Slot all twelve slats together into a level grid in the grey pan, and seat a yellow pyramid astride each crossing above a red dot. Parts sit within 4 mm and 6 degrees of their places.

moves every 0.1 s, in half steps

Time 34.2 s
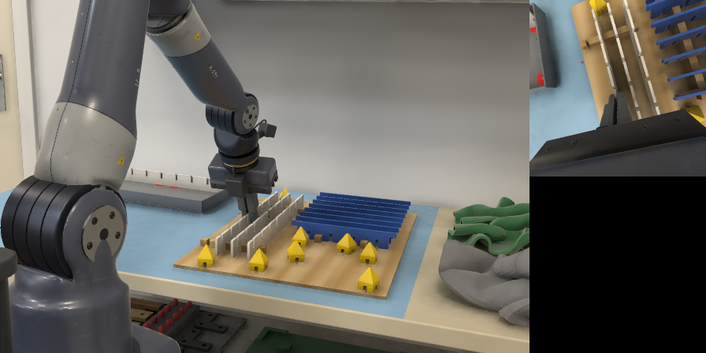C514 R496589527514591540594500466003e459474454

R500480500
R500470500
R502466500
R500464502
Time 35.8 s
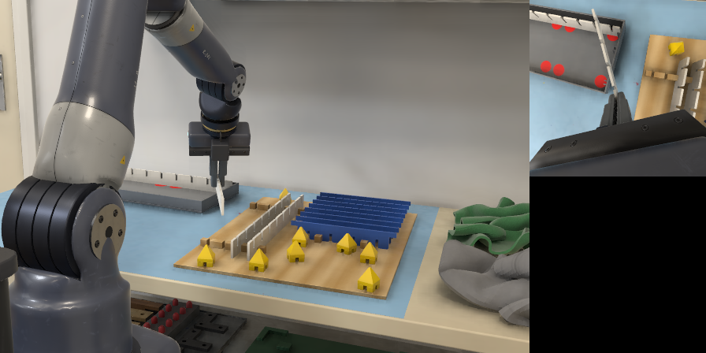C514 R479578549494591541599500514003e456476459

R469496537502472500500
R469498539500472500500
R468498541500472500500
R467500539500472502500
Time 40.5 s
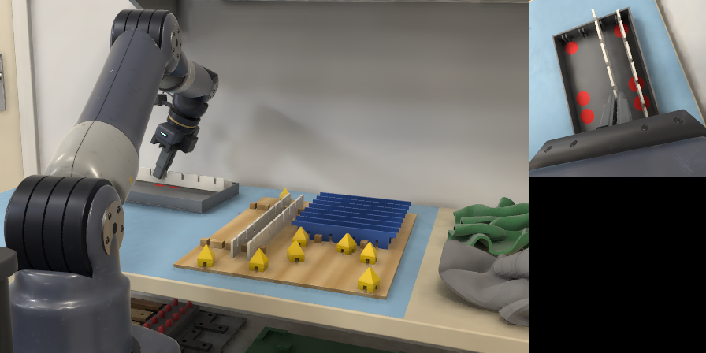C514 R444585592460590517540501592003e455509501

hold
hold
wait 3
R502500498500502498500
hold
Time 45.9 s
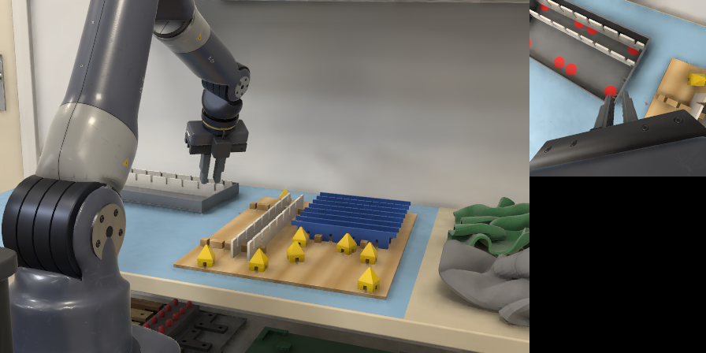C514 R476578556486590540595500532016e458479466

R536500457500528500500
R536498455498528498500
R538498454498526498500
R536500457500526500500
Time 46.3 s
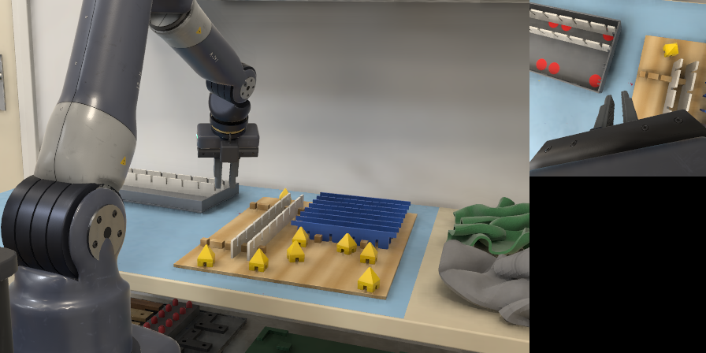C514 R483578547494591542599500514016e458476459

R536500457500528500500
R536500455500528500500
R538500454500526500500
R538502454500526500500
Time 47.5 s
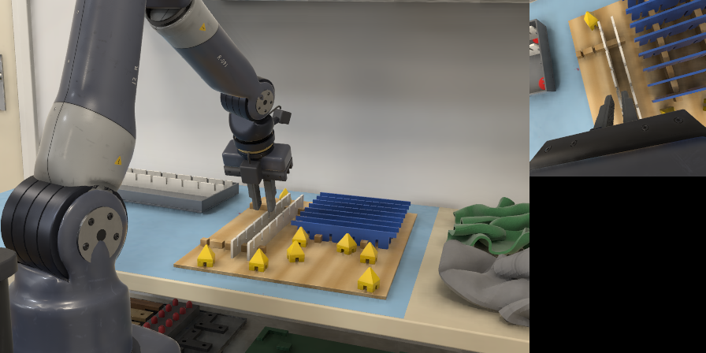C514 R503583525514591540594500466016e459473450

R502526500
R502522500
R500518498
R500510498
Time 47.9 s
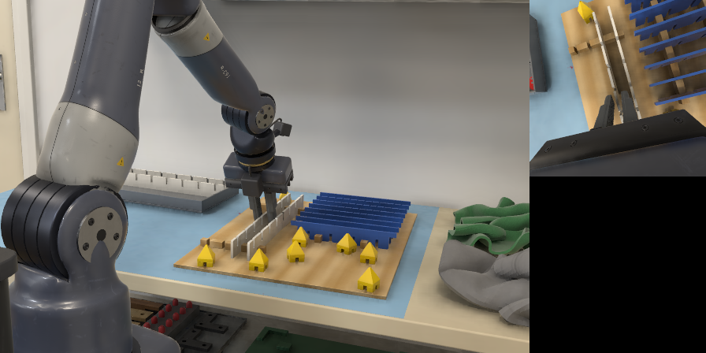C514 R503588525514591540594500466016e461475453

hold
hold
R500498498500500500484
hold
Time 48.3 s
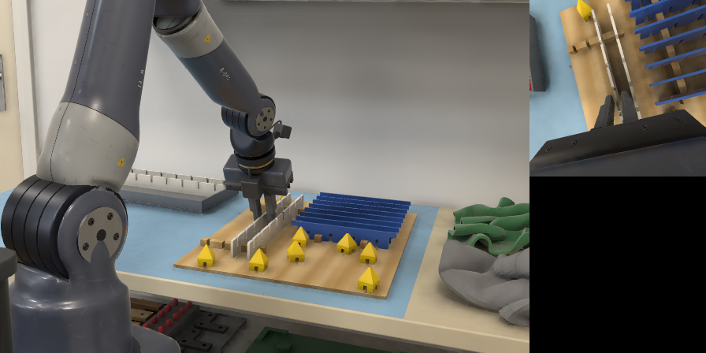C514 R503589525514591540594500466011e461475454

hold
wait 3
R500500500
hold
R498502502
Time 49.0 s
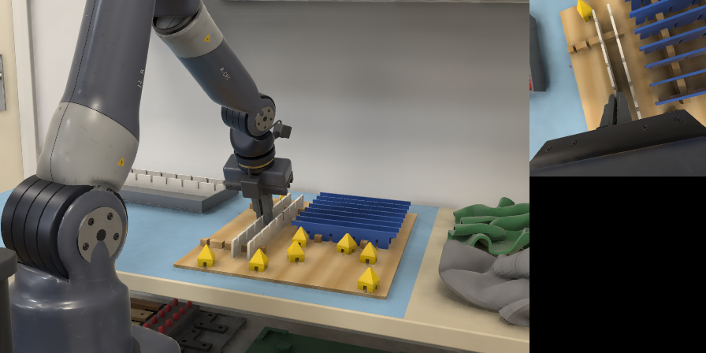C514 R503589525514591540594500466003e461475454

hold
hold
hold
R500492500
R500482498
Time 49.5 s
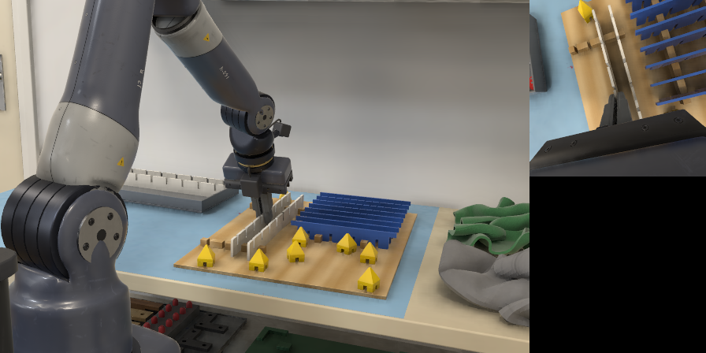C514 R503588525514591540594500466003e461475453

R500470498
R500466500
R500464502
R498464504
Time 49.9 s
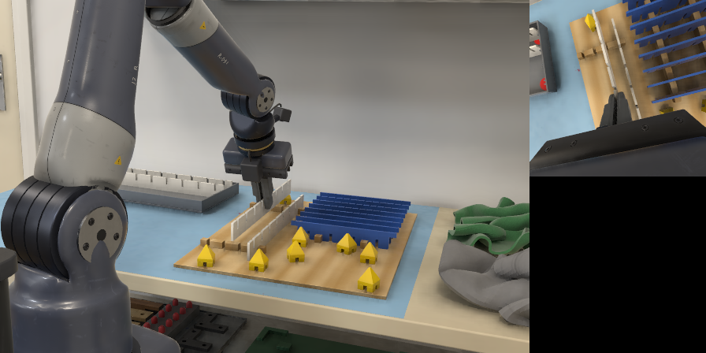C514 R503581526514591540594500466003e458473450

R491472509500494500500
R483484516500486500500
R474492524500480500500
R465498531500476500500
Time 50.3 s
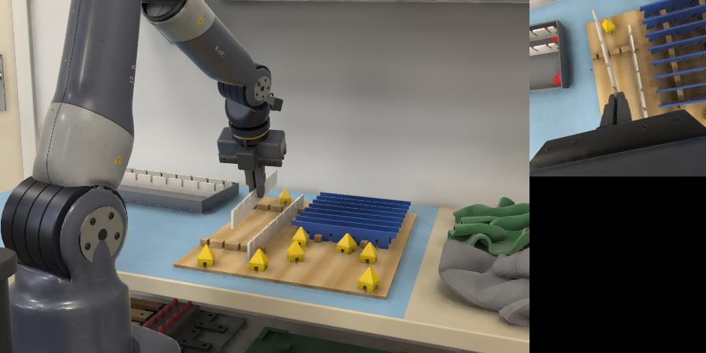C514 R498577530510591541597500478003e457473449

R461500536502474500500
R461500536502474500500
R459498536500472502500
R457498538500472502500
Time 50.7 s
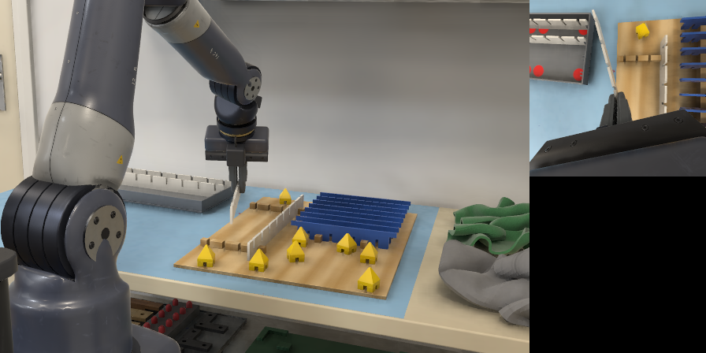C514 R489577538501591542600500498003e457474453

R459498538500472500500
R459498538500472500500
R459500538500472500500
R459502536502472500500
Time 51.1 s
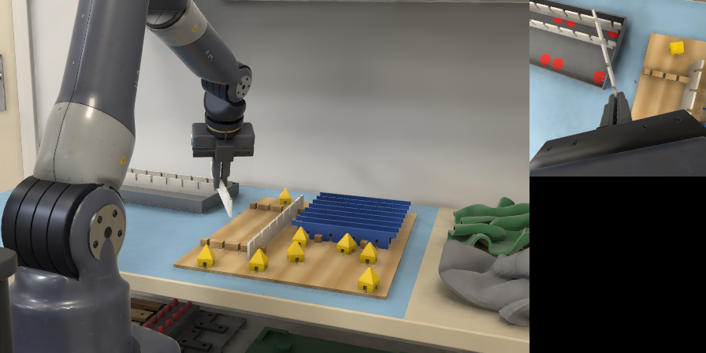C514 R480578547492591541598500519003e457476459

R461498536502472500500
R461498536500472502500
R459498536500472502500
R459500536500472500500
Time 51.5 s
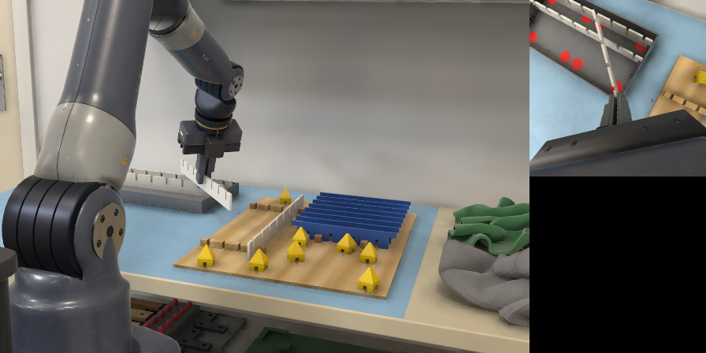C514 R471578555483591539592500540003e457478465

R459498536502472500500
R461498534502474500500
R461498534500474500500
R461498534500472500500
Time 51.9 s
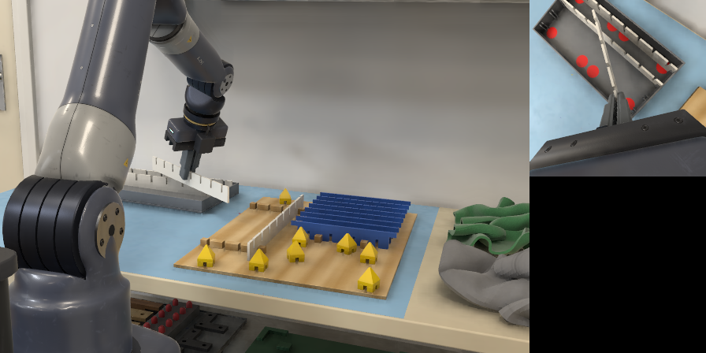C514 R462578563476591534581500558003e456482471

R459498534500472500500
R459496534500472502500
R461496536500472502500
R463498536502474500500
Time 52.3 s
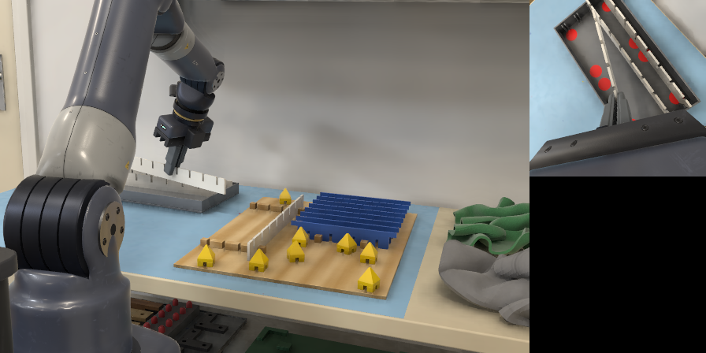C514 R453577571469591528567500575003e455487479

R463498536502474500500
R463498534500472500500
R463498532500474500500
R463498530502476502500
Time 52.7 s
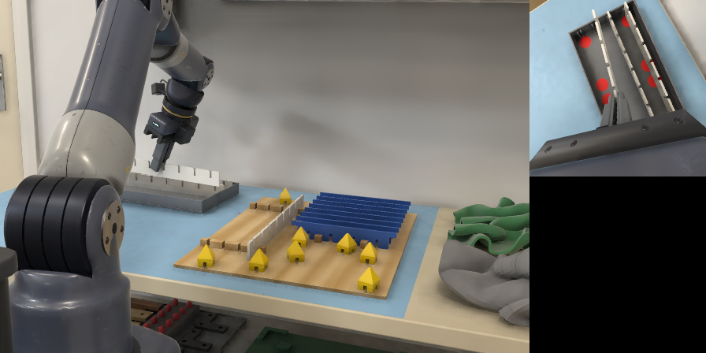C514 R444577579464591521550500587003e453493487

R472500523502478502500
R481504516500484500500
R489510509500492500500
R492516505
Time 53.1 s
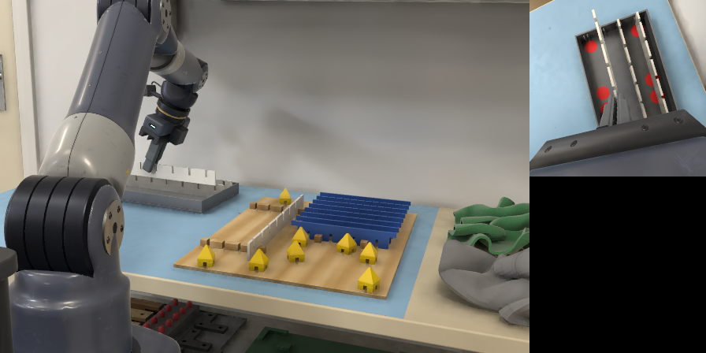C514 R440580582462591517541500591003e452498493

R498518502
R500514498
R502508498
hold
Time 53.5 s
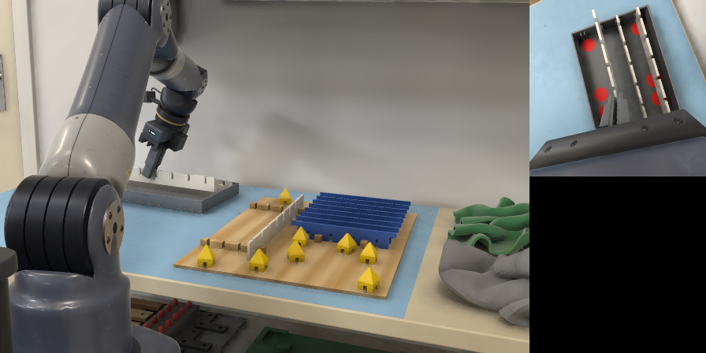C514 R440582583461591517541500591003e452499494

hold
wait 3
R500496496
R501496494
R502496496
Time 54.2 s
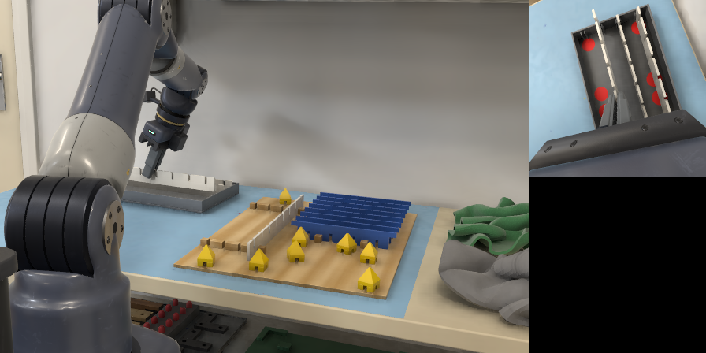C514 R440582582462591517541500591003e452499494

hold
hold
R500500498
hold
R502502498
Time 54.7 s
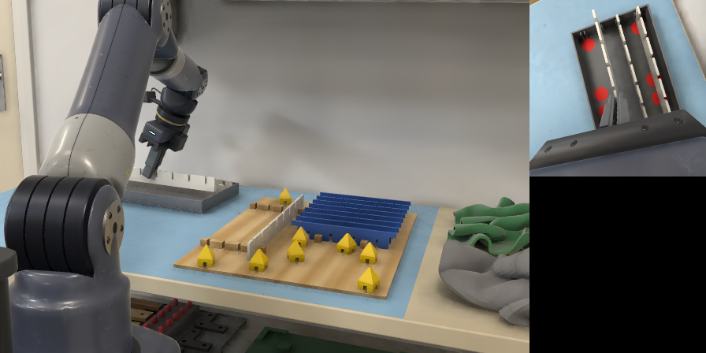C514 R440582583462591517541500591003e452499494

R502502498
R502504498
R500504498
R500504498
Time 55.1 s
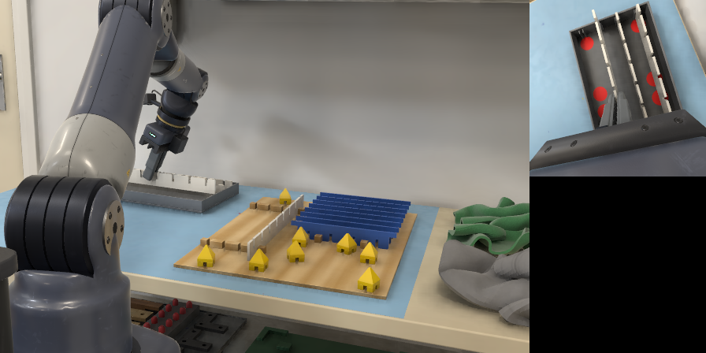C514 R440584583461591517541500591003e452500494

R500504496
R500504496
R502504498
R502504498
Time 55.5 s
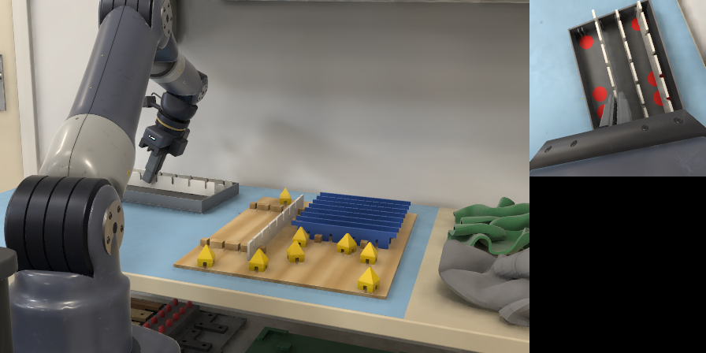C514 R440585582461591517541500591003e452500494

R502502498
hold
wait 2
R500500498
R500504498
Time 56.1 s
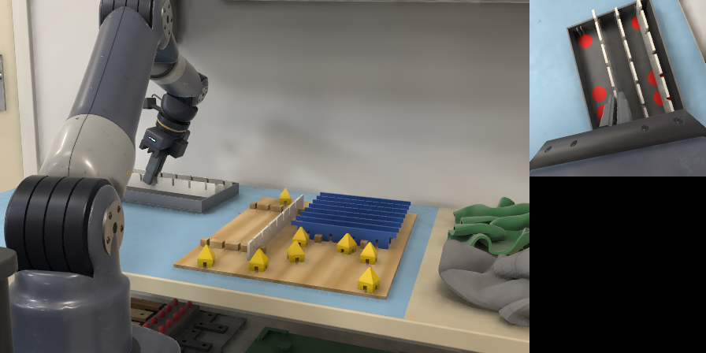C514 R440586582462591517541500591003e452500495

R502506498
R502506498
R500506498
R500506498
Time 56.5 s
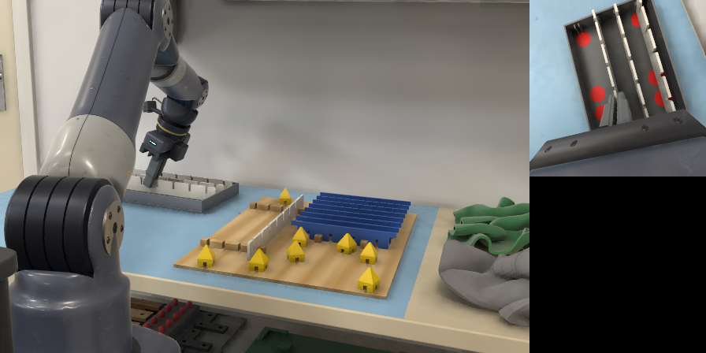C514 R440588583461591518541500591003e452501495

R500504498
R502502498500498500514
R502500498500498500511
R500500498500500500500
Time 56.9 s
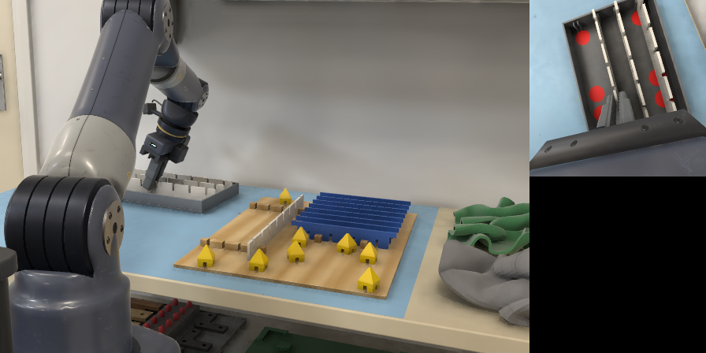C514 R440589583461591517540500592014e452501496

R500498498
hold
hold
R500488498
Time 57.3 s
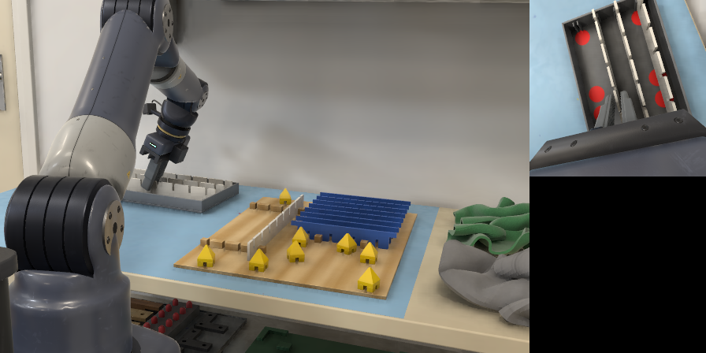C514 R440589583461591517540500591014e452501496

R500476498
R502468498
R504464498500500500505
R505464493500502500500
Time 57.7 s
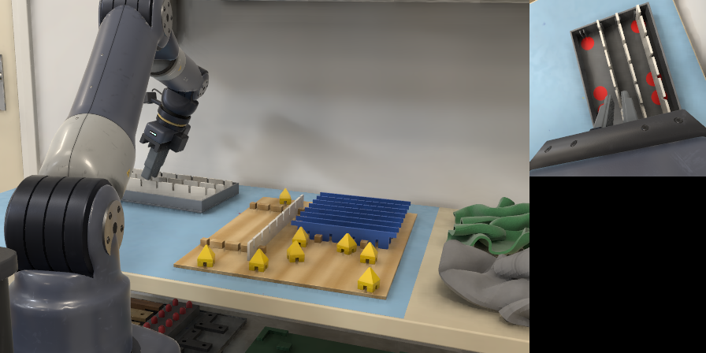C514 R441582583462591517541500591019e452499494

R511468489500506500500
R520480480500512500497
R528490473500520500500
R535496469500524500500
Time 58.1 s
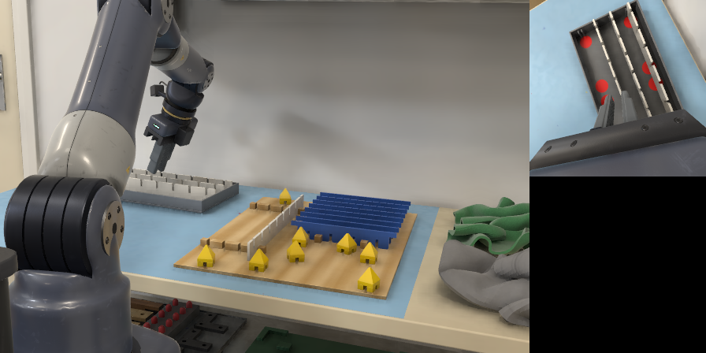C514 R446578578464591521551500586016e453494489

R539496464500526500500
R543496460500528500500
R545496460500528500500
R545496460500526500500
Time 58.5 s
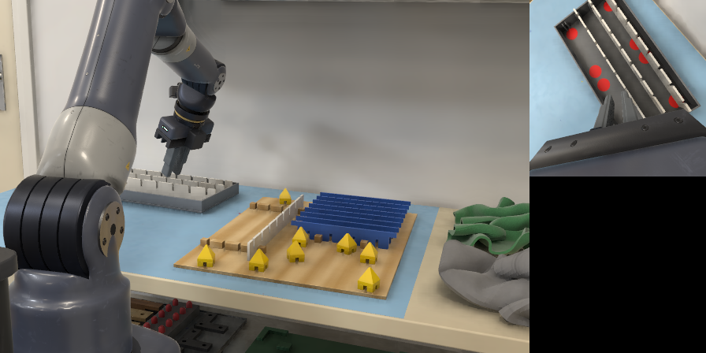C514 R455578570469591529568500574016e455488481

R545498462500526500500
R545500462500528500500
R543500460500528500500
R545500460500526498500
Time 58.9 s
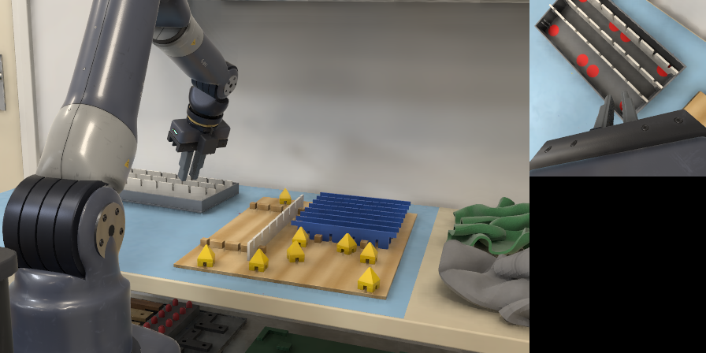C514 R465578562475590535582500558016e457483473

R545500460500526498500
R545500462500528500500
R545500464500528500500
R545498462500526500500
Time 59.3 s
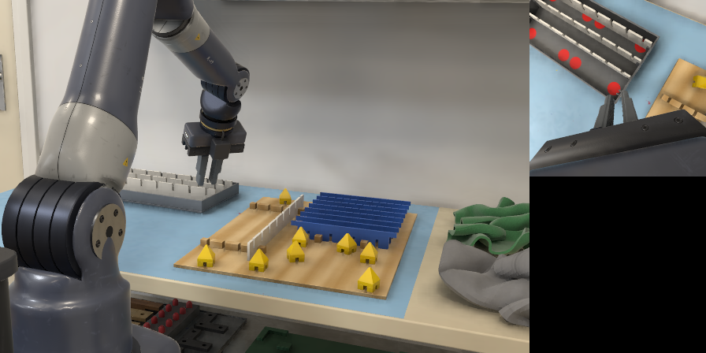C514 R475579554483591539592500539016e458479466

R543496460500526500500
R543496460500528500500
R543498460500528500500
R545500460500528500500
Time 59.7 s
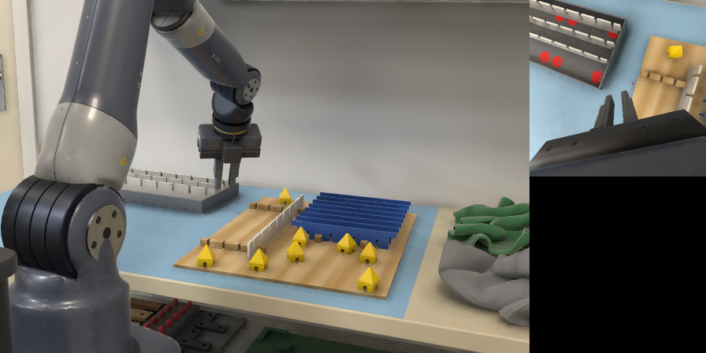C514 R484578545491590542598500519016e459476460

R545500462498526500500
R545500460498526498500
R545500460500528498500
R545500460500528500500
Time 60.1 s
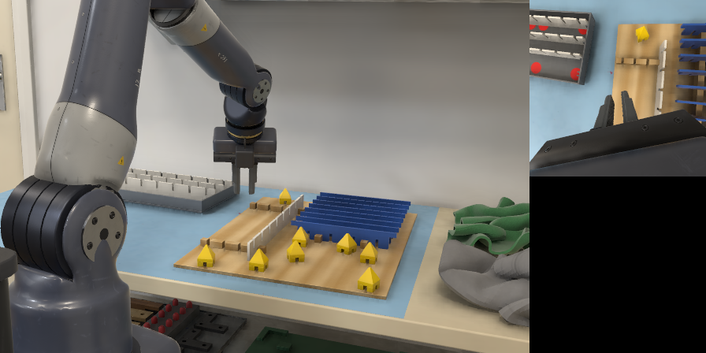C514 R494578537501591542600500498016e459475454

R545500460500528500500
R543500460500528500500
R541500460500526500500
R541502462500524500500
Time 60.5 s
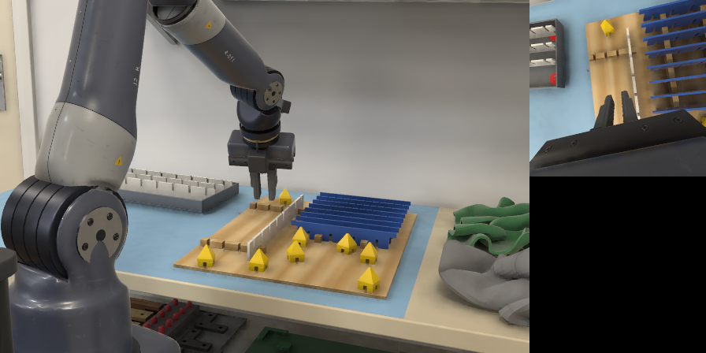C514 R504578528509590542598501478016e459473450

R535502467500524500500
R528506473498518498500
R518512482498512498500
R511522489500506500500
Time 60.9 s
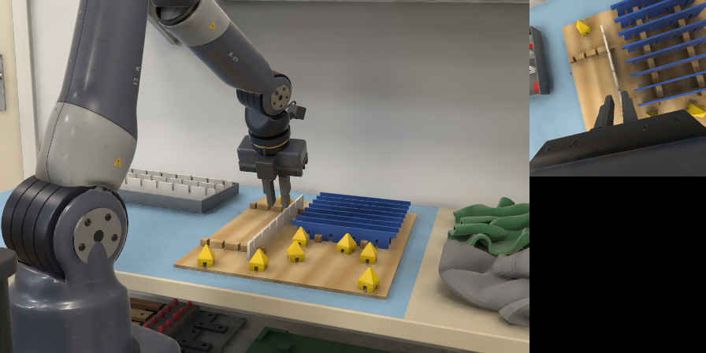C514 R509581523514591540594500466016e460473449

R504528496
R500530498
R500528498
R500524498
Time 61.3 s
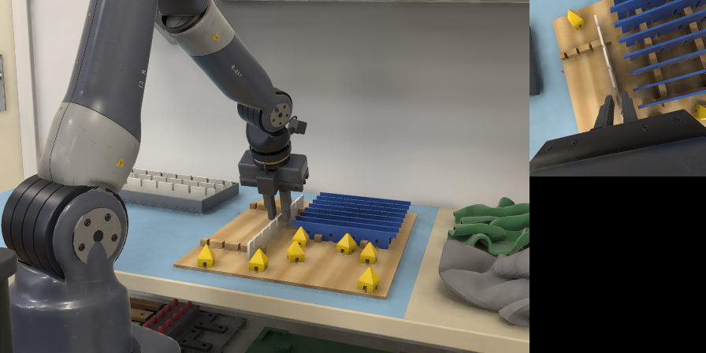C514 R510587523514591540594500466016e463475452

R498518498
R498508498
hold
hold
R500498500500500500484
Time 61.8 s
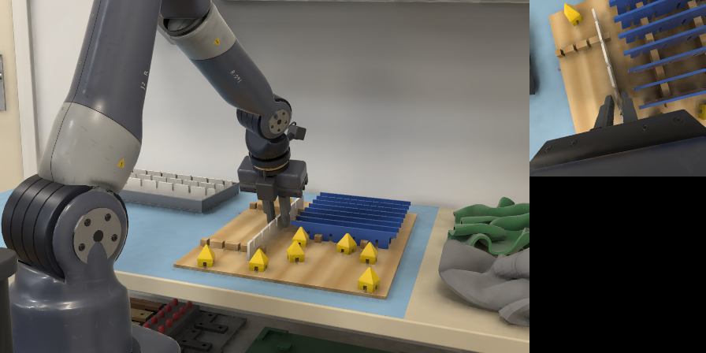C514 R509589523514591540594500466016e464475453

hold
hold
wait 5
R500502500
hold
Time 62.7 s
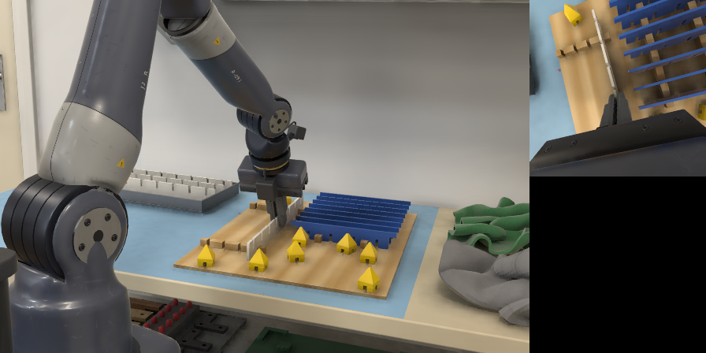C514 R509589523514591540594500466003e464475453

hold
R500492500
R500482500
R500470500
R500466500
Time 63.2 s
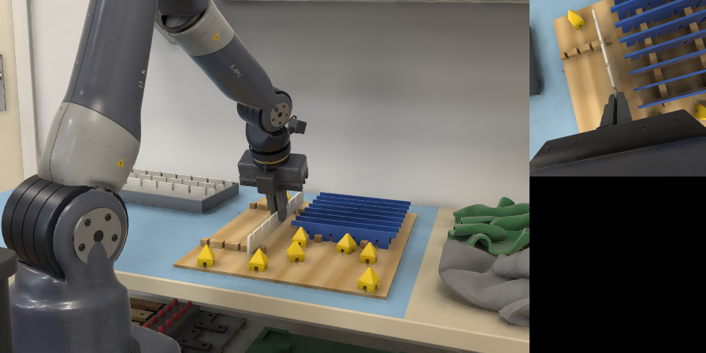C514 R509585523514591540594500466003e462474451

R500464500
R498464502
R491474507500494500500
R479484514500488500500
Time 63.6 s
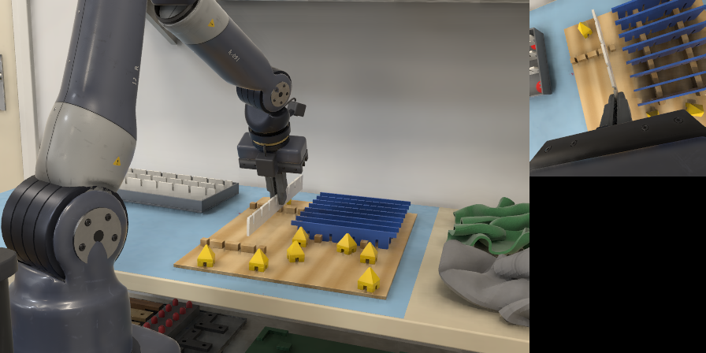C514 R509579524514591540594500467003e460473448

R468494525500480500500
R459498532500476500500
R455500534500474500500
R453500532500472500500
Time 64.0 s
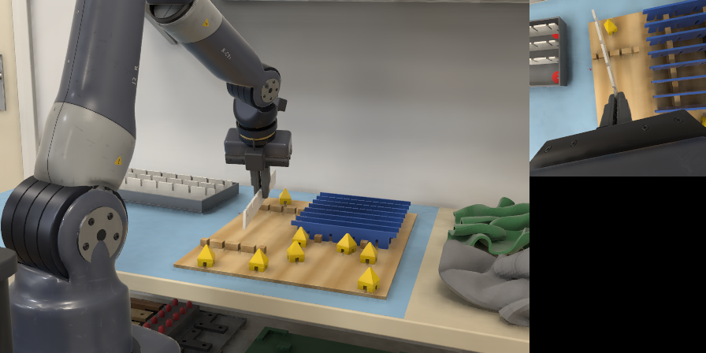C514 R500578530507591541599500485003e458473450

R453500532502472500500
R455498532502472502500
R455498530500472502500
R451500531500472500500
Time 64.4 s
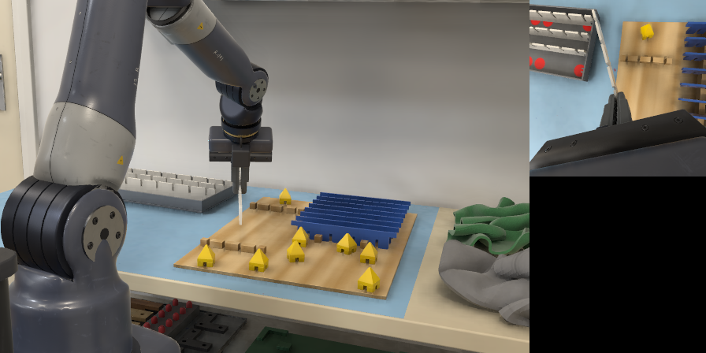C514 R490578538497591542600500506003e458474454

R451498533500472500500
R453498532500472500500
R453500530500472500500
R452500528500472502500
